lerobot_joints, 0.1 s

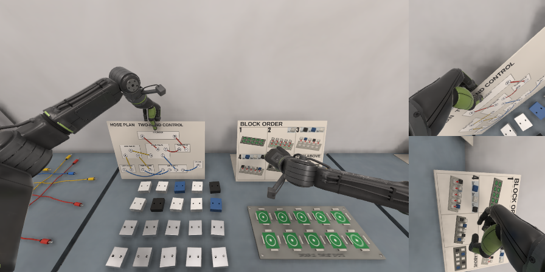R joints 81 66 -96 126 22 -72 30, 499 -318 995, 35 -61 -71, 87 50 0, 13, tips 17 27 106, 17 67 108, 7 43 74, -10 41 66, -21 39 59. L joints 93 37 -74 75 75 -83 29, 607 210 1119, -16 1 -99, -98 15 16, 0, tips 16 -39 124, 21 -51 126, 4 -50 124, -12 -48 122, -28 -48 109. Torso joints 462. Base. Head 0 37. Camera 111 -1 1445, 80 0 -61, 0 -100 0
{"right_j1.pos": 81.5, "right_j2.pos": 66.2, "right_j3.pos": -96.4, "right_j4.pos": 125.9, "right_j5.pos": 21.8, "right_j6.pos": -71.8, "right_j7.pos": 30.1, "right_grip.pos": 14, "right_thumb_x.pos": 17.2, "right_thumb_y.pos": 27.1, "right_thumb_z.pos": 106.4, "right_index_x.pos": 17.3, "right_index_y.pos": 66.9, "right_index_z.pos": 107.6, "right_middle_x.pos": 6.7, "right_middle_y.pos": 43.3, "right_middle_z.pos": 74.0, "right_ring_x.pos": -9.6, "right_ring_y.pos": 40.7, "right_ring_z.pos": 66.5, "right_little_x.pos": -20.9, "right_little_y.pos": 39.4, "right_little_z.pos": 59.1, "left_j1.pos": 93.4, "left_j2.pos": 37.2, "left_j3.pos": -74.3, "left_j4.pos": 75.5, "left_j5.pos": 75.0, "left_j6.pos": -83.1, "left_j7.pos": 28.7, "left_grip.pos": 0, "left_thumb_x.pos": 15.8, "left_thumb_y.pos": -38.7, "left_thumb_z.pos": 124.1, "left_index_x.pos": 21.4, "left_index_y.pos": -51.1, "left_index_z.pos": 125.9, "left_middle_x.pos": 4.0, "left_middle_y.pos": -49.8, "left_middle_z.pos": 124.4, "left_ring_x.pos": -12.1, "left_ring_y.pos": -47.9, "left_ring_z.pos": 121.9, "left_little_x.pos": -27.6, "left_little_y.pos": -48.2, "left_little_z.pos": 108.5, "t1.pos": 462.0, "forward.pos": 0.0, "left.pos": 0.0, "turn_left.pos": 0.0, "pan.pos": 0.0, "tilt.pos": 37.1}

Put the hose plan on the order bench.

{"right_j1.pos": 81.5, "right_j2.pos": 66.2, "right_j3.pos": -96.4, "right_j4.pos": 125.9, "right_j5.pos": 21.8, "right_j6.pos": -71.8, "right_j7.pos": 30.1, "right_grip.pos": 14, "right_thumb_x.pos": 16.6, "right_thumb_y.pos": 26.8, "right_thumb_z.pos": 107.1, "right_index_x.pos": 17.6, "right_index_y.pos": 67.5, "right_index_z.pos": 107.8, "right_middle_x.pos": 6.7, "right_middle_y.pos": 43.7, "right_middle_z.pos": 73.4, "right_ring_x.pos": -9.7, "right_ring_y.pos": 40.6, "right_ring_z.pos": 65.9, "right_little_x.pos": -21.2, "right_little_y.pos": 39.5, "right_little_z.pos": 59.0, "left_j1.pos": 93.3, "left_j2.pos": 36.0, "left_j3.pos": -74.4, "left_j4.pos": 73.2, "left_j5.pos": 75.2, "left_j6.pos": -83.1, "left_j7.pos": 27.6, "left_grip.pos": 0, "left_thumb_x.pos": 16.9, "left_thumb_y.pos": -70.1, "left_thumb_z.pos": 108.8, "left_index_x.pos": 19.0, "left_index_y.pos": -29.9, "left_index_z.pos": 115.9, "left_middle_x.pos": 5.2, "left_middle_y.pos": -42.2, "left_middle_z.pos": 119.5, "left_ring_x.pos": -11.6, "left_ring_y.pos": -44.7, "left_ring_z.pos": 120.4, "left_little_x.pos": -27.5, "left_little_y.pos": -48.1, "left_little_z.pos": 108.5, "t1.pos": 462.0, "forward.pos": 0.0, "left.pos": 0.0, "turn_left.pos": 0.0, "pan.pos": -0.1, "tilt.pos": 37.1}
